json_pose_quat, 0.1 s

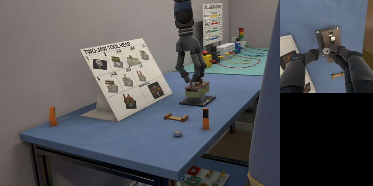R 805 -263 961, -12 -2 -99, -97 -19 12, 18, tips 0 -22 176, 15 19 176, -15 19 178. Camera -172 577 1233, 83 -50 -25, -53 -85 -7
{"arm": {"position": [0.805, -0.263, 0.961], "rotation": [0.045, 0.770, -0.635, -0.039], "gripper": 0.018, "thumb": [0.000, -0.022, 0.176], "index": [0.015, 0.019, 0.176], "middle": [-0.015, 0.019, 0.178]}}

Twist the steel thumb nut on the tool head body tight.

{"arm": {"position": [0.805, -0.263, 0.969], "thumb": [0.000, -0.020, 0.176], "index": [0.015, 0.018, 0.177]}}
